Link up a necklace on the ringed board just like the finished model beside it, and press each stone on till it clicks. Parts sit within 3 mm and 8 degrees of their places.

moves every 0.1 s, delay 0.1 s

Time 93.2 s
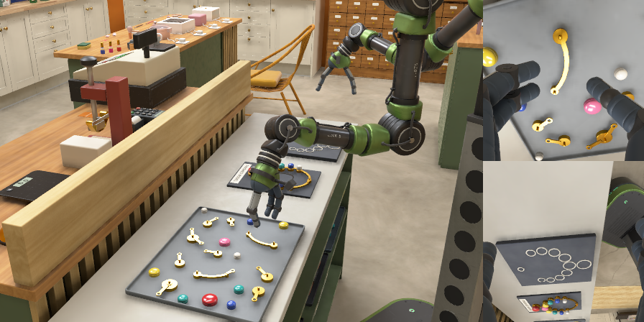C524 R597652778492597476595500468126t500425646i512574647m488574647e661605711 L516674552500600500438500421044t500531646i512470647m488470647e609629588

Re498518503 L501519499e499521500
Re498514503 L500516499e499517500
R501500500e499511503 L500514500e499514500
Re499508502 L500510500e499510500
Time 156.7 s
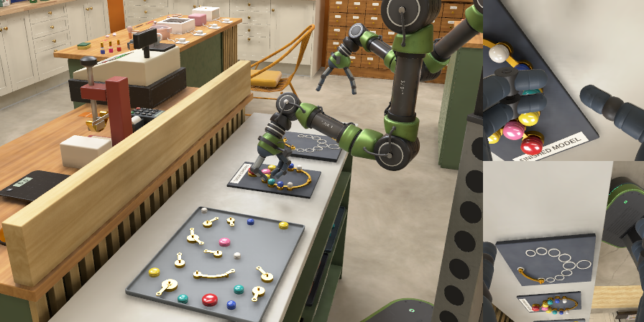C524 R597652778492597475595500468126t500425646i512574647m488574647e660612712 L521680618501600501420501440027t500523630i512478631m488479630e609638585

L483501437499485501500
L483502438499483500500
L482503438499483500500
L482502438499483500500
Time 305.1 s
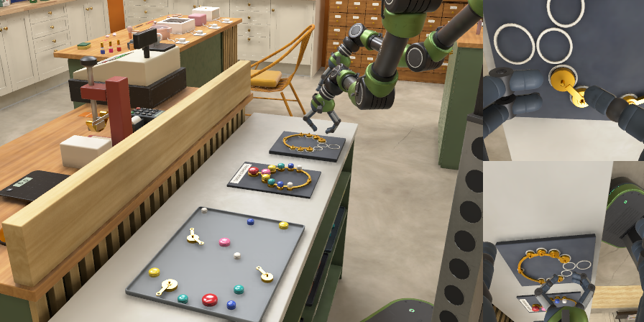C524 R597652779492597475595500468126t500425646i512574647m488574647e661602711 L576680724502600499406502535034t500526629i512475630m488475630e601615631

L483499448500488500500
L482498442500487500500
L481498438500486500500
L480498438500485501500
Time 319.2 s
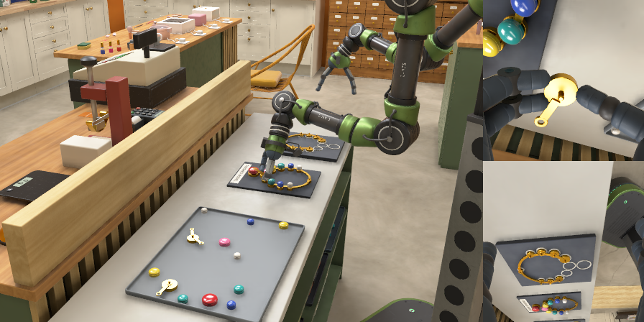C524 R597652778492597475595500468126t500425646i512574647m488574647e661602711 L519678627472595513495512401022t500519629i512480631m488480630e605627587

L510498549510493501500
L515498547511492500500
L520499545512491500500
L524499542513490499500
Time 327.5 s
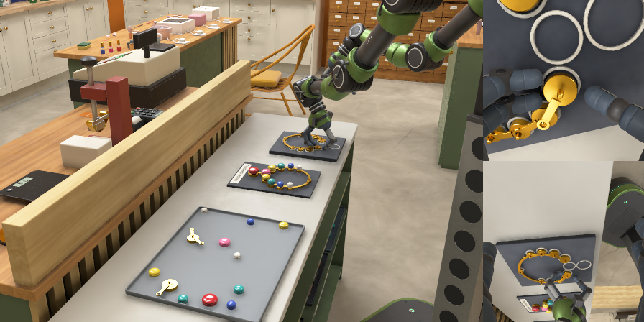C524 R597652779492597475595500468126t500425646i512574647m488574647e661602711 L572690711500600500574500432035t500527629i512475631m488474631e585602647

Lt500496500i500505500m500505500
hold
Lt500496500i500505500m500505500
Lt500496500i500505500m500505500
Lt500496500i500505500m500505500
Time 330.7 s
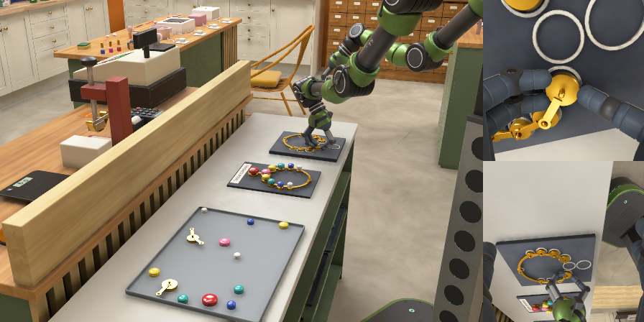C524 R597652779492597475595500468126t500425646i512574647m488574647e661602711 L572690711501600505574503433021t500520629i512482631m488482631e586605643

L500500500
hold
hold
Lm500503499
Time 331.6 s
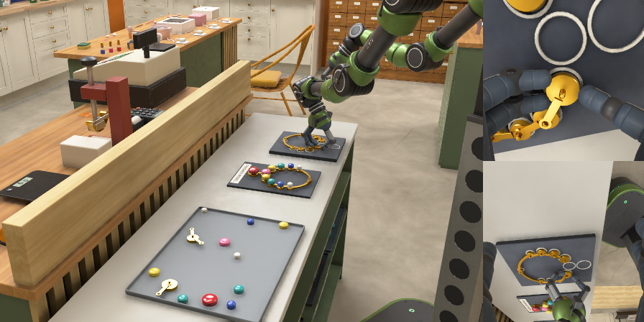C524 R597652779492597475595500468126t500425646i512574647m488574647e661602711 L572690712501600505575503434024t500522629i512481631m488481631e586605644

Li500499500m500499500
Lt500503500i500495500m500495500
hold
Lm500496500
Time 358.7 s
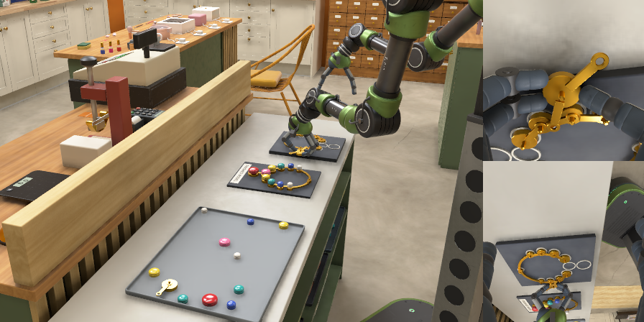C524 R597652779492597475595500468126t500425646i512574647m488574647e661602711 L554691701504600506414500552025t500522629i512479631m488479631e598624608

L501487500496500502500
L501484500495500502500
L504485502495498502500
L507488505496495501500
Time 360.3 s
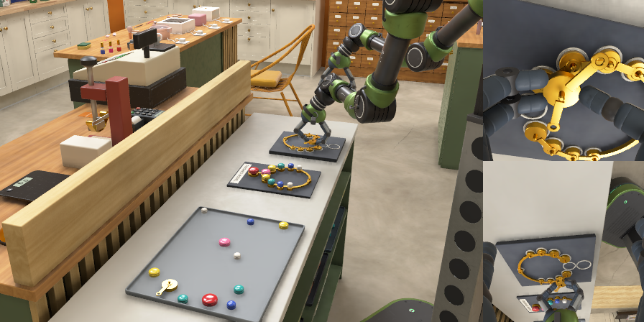C524 R597652779492597475595500468126t500425646i512574647m488574647e661602711 L568685712501600498402502519025t500522629i512479631m488479631e599618625

L514499509500489500500
L514499511501489500500
L514499511500489500500
L513500512500490500500
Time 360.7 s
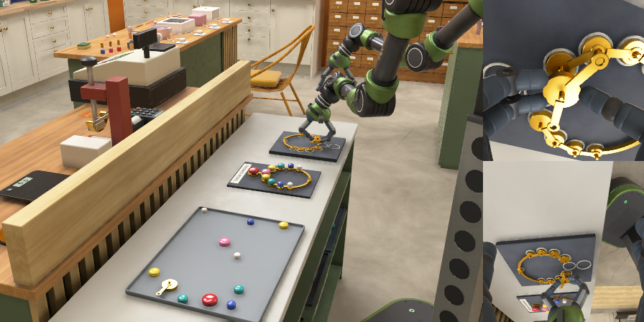C524 R597652779492597475595500468126t500425646i512574647m488574647e661602711 L573685717501600499400501504025t500522629i512479631m488479631e600615631

L512503510500491500500
L510505508500492500500
L507507505
L504507502
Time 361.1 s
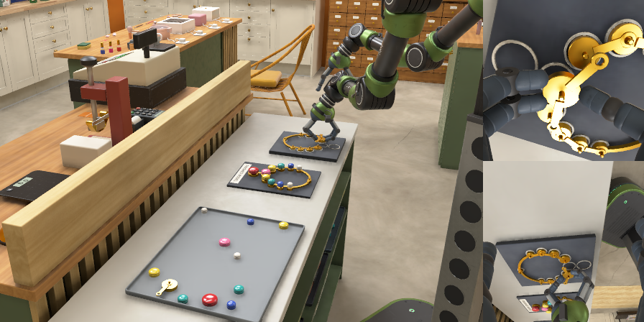C524 R597652779492597475595500468126t500425646i512574647m488574647e661602711 L576686720501600499400501494025t500522629i512479631m488479631e601612637

L501506500
hold
hold
hold
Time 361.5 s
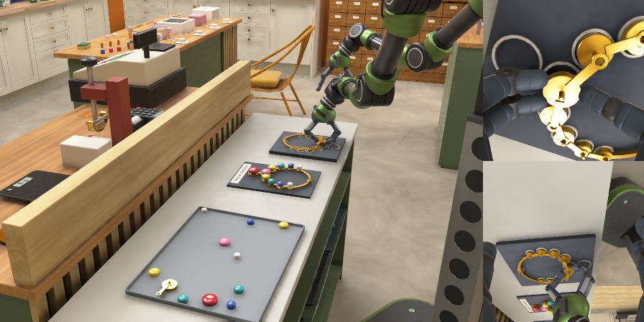C524 R597652779492597475595500468126t500425646i512574647m488574647e661602711 L577688720501600499400501494025t500522629i512479631m488479631e601611638

L500499498501500500500
L501499497502500500500
L501500497
L501500497502500500500
L500501498
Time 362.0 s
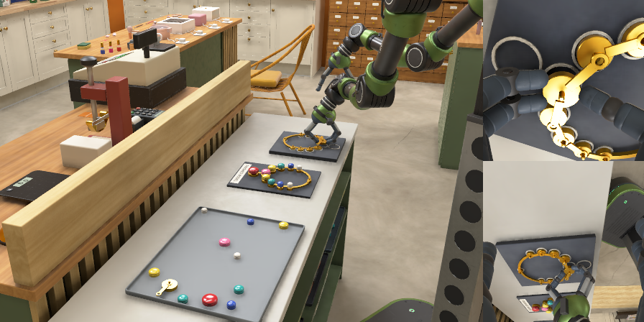C524 R597652779492597475595500468126t500425646i512574647m488574647e661602711 L577688720501600500400501494025t500522629i512479631m488479631e601612636

L500502498
hold
hold
hold
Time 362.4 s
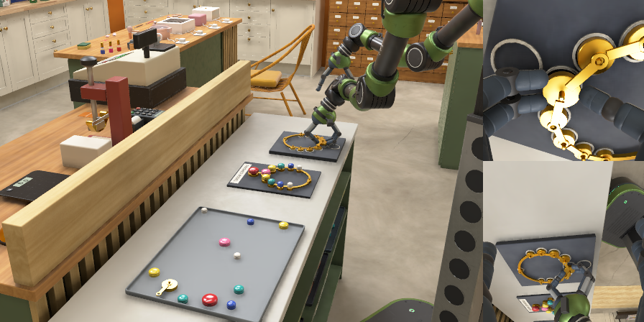C524 R597652779492597475595500468126t500425646i512574647m488574647e661602711 L577689720501600501400501494025t500522629i512479631m488479631e602613636

hold
L500500499
L500500500
hold
hold
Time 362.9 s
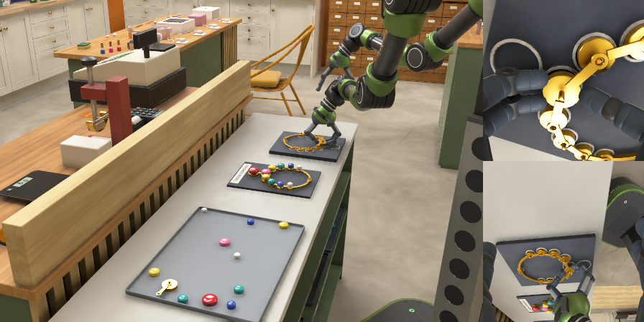C524 R597652779492597475595500468126t500425646i512574647m488574647e661602711 L577689720501600501400501494025t500522629i512479631m488479631e601612637

hold
hold
L500498499500499500500
L501498499
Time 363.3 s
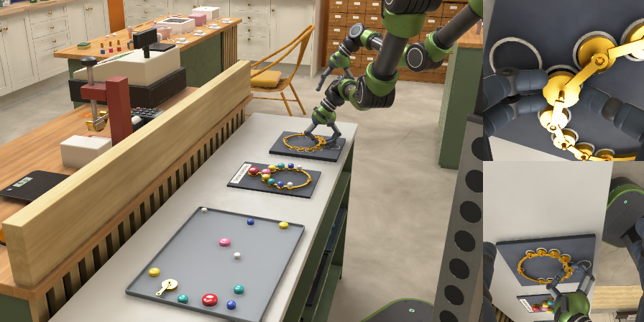C524 R597652779492597475595500468126t500425646i512574647m488574647e661602711 L577689720501600501400501493025t500522629i512479631m488479631e601612637

L501498499500498500500
L501499499499499500500
L500499499498499500500
L500500499497500500500
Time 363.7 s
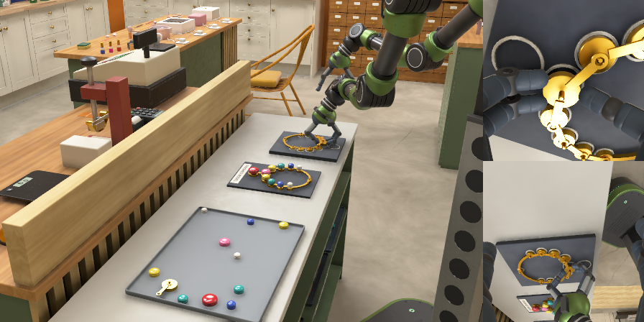C524 R597652779492597475595500468126t500425646i512574647m488574647e661602711 L577689721501600500400501492025t500522629i512479631m488479631e602612638

L500500499497500500500
L500500499t500496499i500505498m500505498
hold
hold
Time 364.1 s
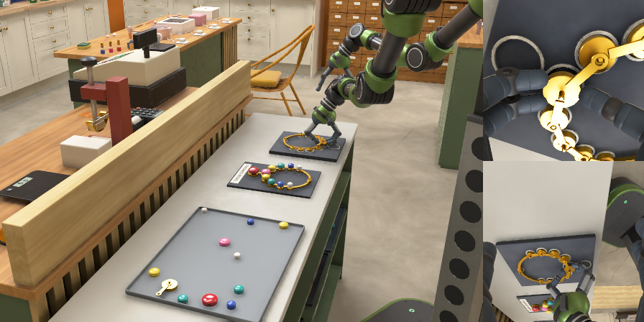C524 R597652779492597475595500468126t500425646i512574647m488574647e661602711 L577689721501600497400501492025t500522629i512479631m488479631e601610640

hold
hold
L499500498
hold
hold
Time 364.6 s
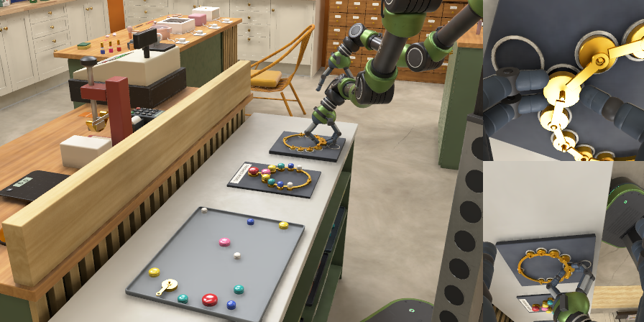C524 R597652779492597475595500468126t500425646i512574647m488574647e661602711 L577689720501600497400501492025t500522629i512480630m488479631e601610640

L500500498500501500500
L500500497
hold
L500500498
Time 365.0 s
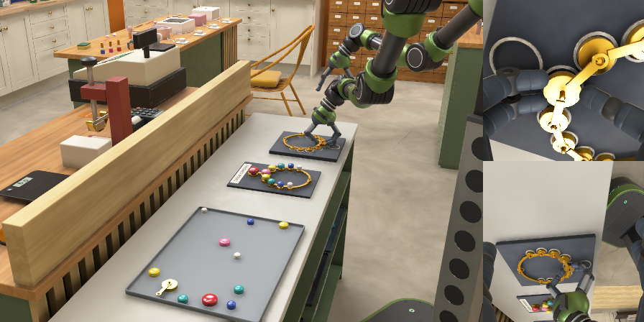C524 R597652779492597475595500468126t500425646i512574647m488574647e661602711 L577690720501600497400501493025t500522629i512480630m488479631e601611639

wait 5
L500499499
hold
L500500499
hold
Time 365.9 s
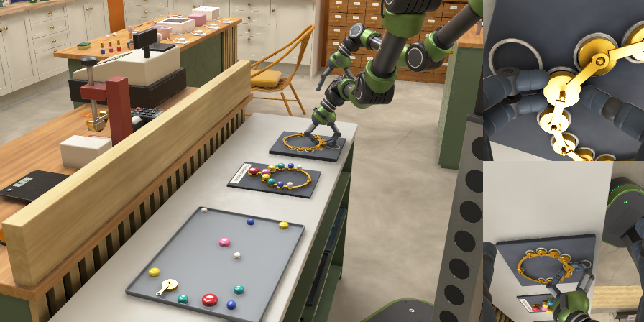C524 R597652779492597475595500468126t500425646i512574647m488574647e661602711 L577690720501600497400501493025t500522629i512480630m488479631e601610640

L500501499
hold
hold
L500500499
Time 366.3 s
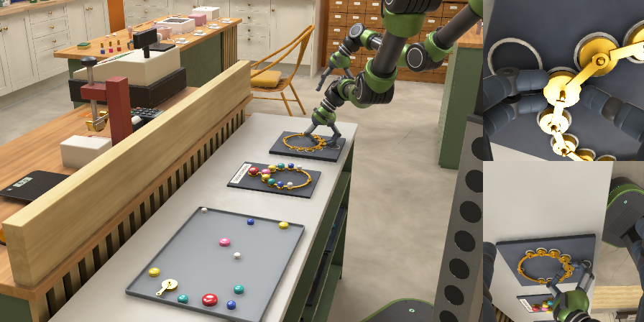C524 R597652779492597475595500468126t500425646i512574647m488574647e661602711 L577691720501600497400501493025t500522629i512480630m488480630e601610640

hold
hold
hold
Lt500497499i500502499m500502499
Lt500499500i500501500m500501500
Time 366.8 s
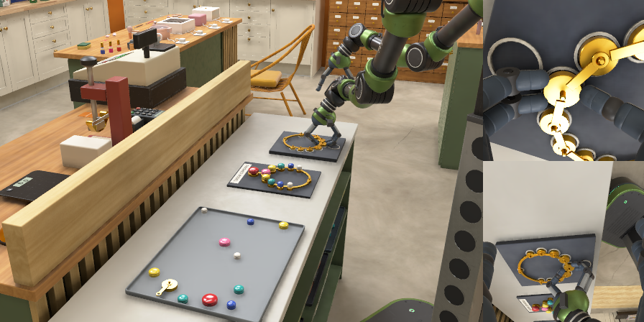C524 R597652779492597475595500468126t500425646i512574647m488574647e661602711 L577691720501600497400501493025t500522629i512480630m488480630e601610640

Lt500502500i500498500m500498500
Lt500503500i500497500m500497500
hold
hold
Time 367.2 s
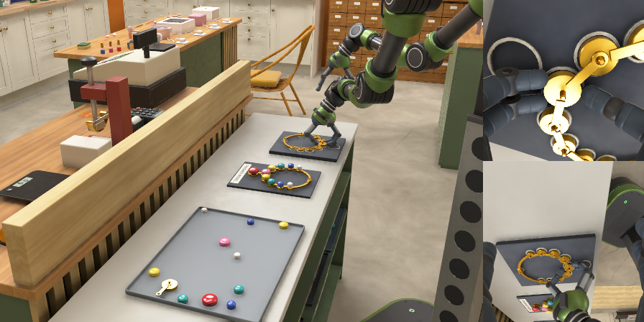C524 R597652779492597475595500468126t500425646i512574647m488574647e661602711 L577691720501600497400501493030t500525630i512478630m488478630e601610640

Lt500503500i500495501m500495501
Li500495501m500495501
Li500495501m500495501
Li500496500m500498500
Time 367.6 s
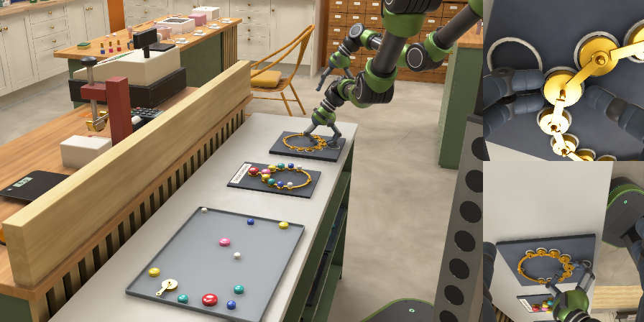C524 R597652779492597475595500468126t500425646i512574647m488574647e661602711 L577691720501600497400501493036t500527630i512475630m488474631e601610640

Li500496500
Li500496500m500501500
hold
hold
L500498498i500499501
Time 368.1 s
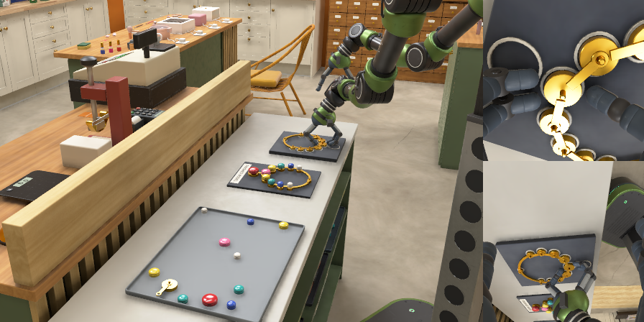C524 R597652779492597475595500468126t500425646i512574647m488574647e661602711 L577691720501600497400501493038t500528630i512471630m488474631e601610640

L500496498
L500490498i500501501
L499482498501500501500i500502500
L497472494502500501500
L493467487502500501500
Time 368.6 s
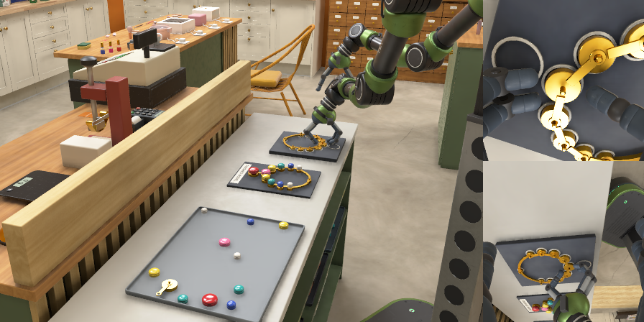C524 R597652779492597475595500468126t500425646i512574647m488574647e661602711 L577687720501600498400501493038t500528630i512472631m488474631e602612637

L484472472501499501500i500501500
L475482459501499501500t500501500m500499500
L469492447
L467497442500499500500i500499500
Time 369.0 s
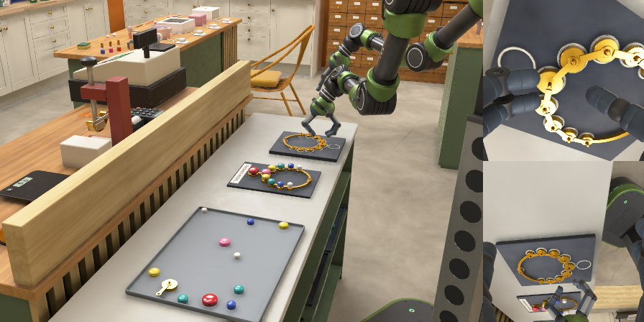C524 R597652779492597475595500468126t500425646i512574647m488574647e661602711 L572678711500600500400500492038t500528630i512473631m488473631e600619624

L466499440i500499500m500499500
L465499440t500501500m500499500
L466498440
L466497440500499501500t500501500i500499500m500499500
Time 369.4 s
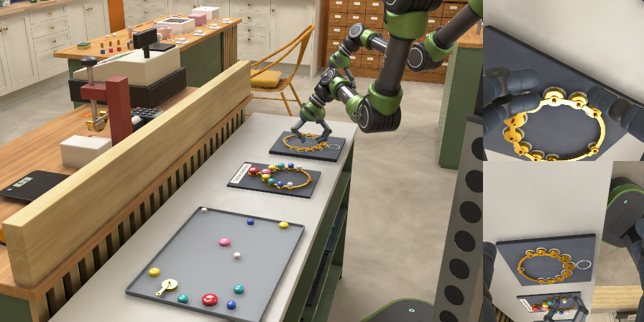C524 R597652779492597475595500468126t500425646i512574647m488574647e661602711 L558678688500600500400500491040t500529630i512472631m488472631e600624606

L467496441m500499500
L466495443500498501500t500501500i500499500m500498500
L465494443499496500500m500499500
L465494443499493500500t500501500i500499500m500499500
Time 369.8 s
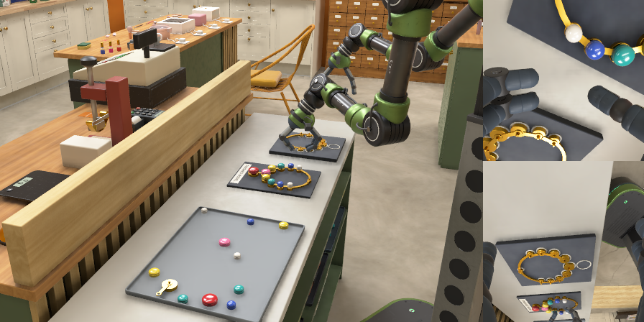C524 R597652778492597475595500468126t500425646i512574647m488574647e661602711 L548676671500600500401500490041t500530630i512471631m488471631e603626593

L466494442499489500500m500499500
L468494441500486501500t500501500i500499500
L468494441500484501500i500499500
L469494441500484501500
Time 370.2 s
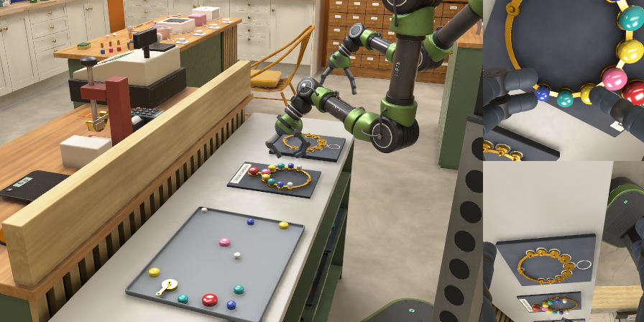C524 R597652779492597475595500468126t500425646i512574647m488574647e661602711 L536674651500600500403500477043t500531630i512470631m488470631e607626586

L467494441499484501500
L467495441499483501500
L466494441499483501500
L467492441499483500500
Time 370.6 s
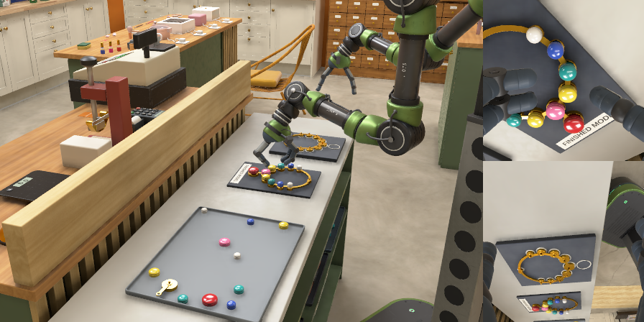C524 R597652778492597475595500468126t500425646i512574647m488574647e661602711 L523672628500600500410500456044t500531630i512470631m488470631e609626585

L467491441499484500500
L467491441499484501500
L468492441499484501500
L468492440499483501500
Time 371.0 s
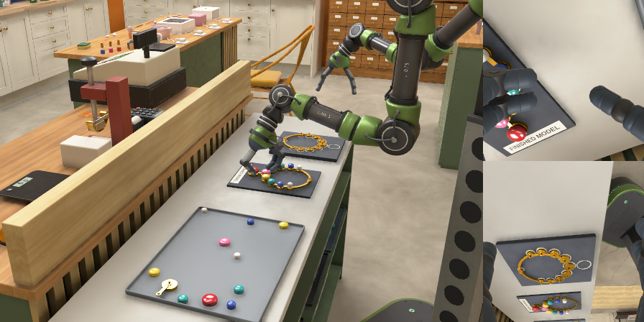C524 R597652779492597475595500468126t500425646i512574647m488574647e661602711 L513670610500600500419500441044t500531630i512470631m488470631e606627587

L468490440499483500500
L468489441499482500500
L468488441499482500500
L468488441499482501500
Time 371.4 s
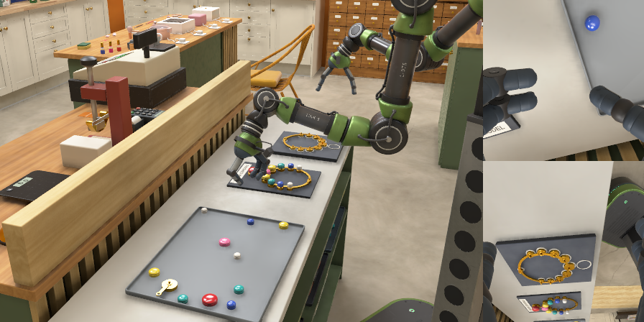C524 R597652778492597475595500468126t500425646i512574647m488574647e661602711 L502667589500600500433500426044t500531630i512470631m488470631e597626588

L468488441499482501500
L469488441499482501500
L469488442500482500500
L469488442500482500500
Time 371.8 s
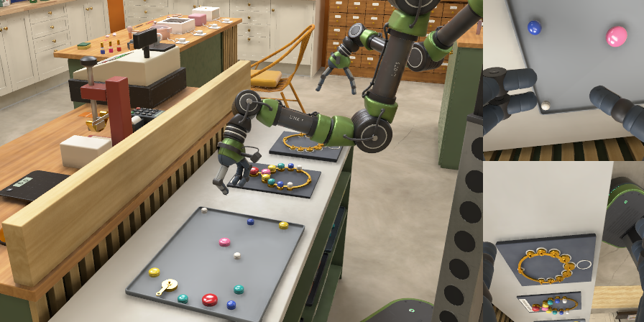C524 R597652778492597475595500468126t500425646i512574647m488574647e661602711 L491663569500600500450500413044t500531630i512470631m488470631e583624586

L469488442499482500500
L470487442499482501500
L469487442499482501500
L469487441500482501500
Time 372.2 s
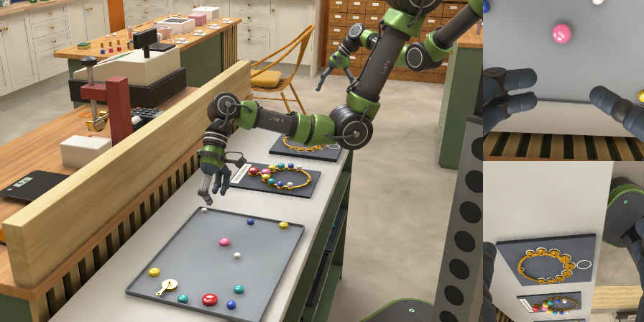C524 R597652778492597475595500468126t500425646i512574647m488574647e661602711 L480659549500600500470500405044t500531630i512470631m488470631e568618579

L469487442499483500500
L470488442499483500500
L471488444499483500500
L473489444500484501500
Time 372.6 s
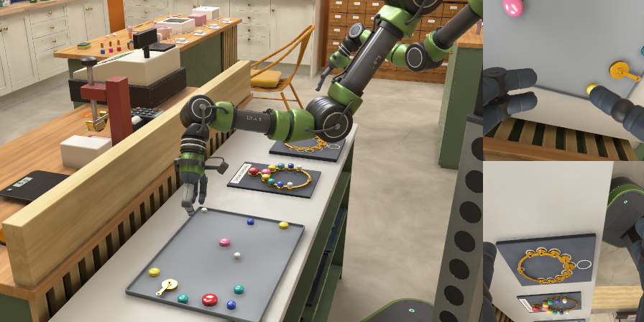C524 R597652778492597475595500468126t500425646i512574647m488574647e661602711 L469656529500600500491500400044t500531630i512470631m488470631e551607570

L476489449500485501500
L479490455499487501500
L483491465499490501500
L488493475499493500500
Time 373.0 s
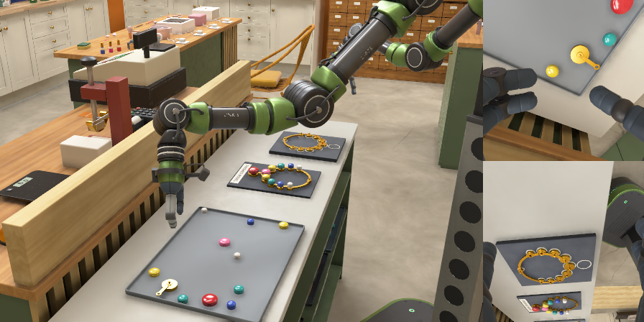C524 R597652778492597475595500468126t500425646i512574647m488574647e661602711 L460653511500600500508500400044t500531630i512470631m488470631e538592560

L494496485500496500500
L497497492
L500499497500499501500
hold
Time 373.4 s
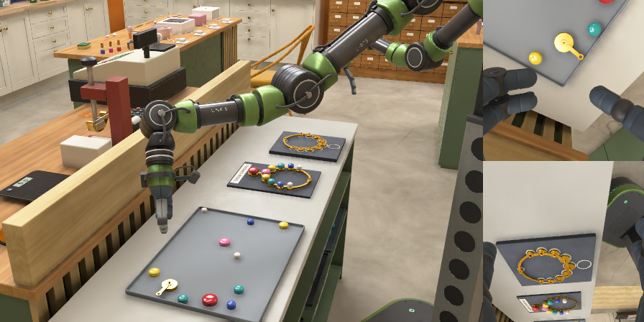C524 R597652778492597475595500468126t500425646i512574647m488574647e661602711 L457651506500600500513500401044t500531630i512470631m488470631e534586557

L502499500
hold
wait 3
L503498501
hold
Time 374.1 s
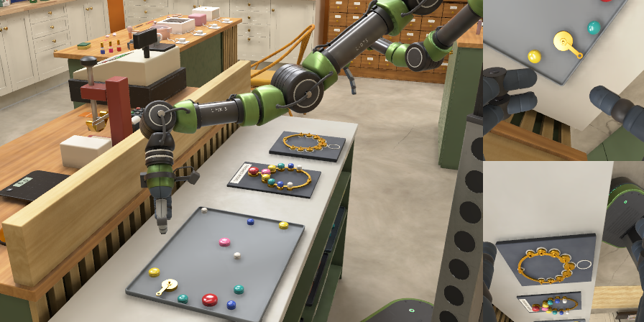C524 R597652778492597475595500468126t500425646i512574647m488574647e661602711 L457651506500600500514500401044t500531630i512470631m488470631e535586557

hold
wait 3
L501501500
Re499504501 L501504500e498504500
Re499508501 L502508500e498508501
